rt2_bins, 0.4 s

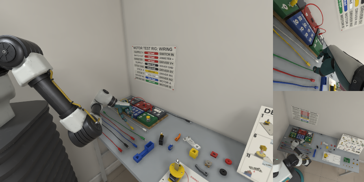R 256 -504 76, -38 -27 -88, 47 -88 7, 18, tips 15 24 124, 15 70 125, 6 43 74, -10 40 66, -21 39 60. Base. Camera -459 -511 580, 91 -7 -41, -11 -99 -7

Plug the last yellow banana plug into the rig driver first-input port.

0 120 120 114 130 143 136 208 128 128 128 128 128 128 128 128 128 128 128 128 128 128 128 128 128 128
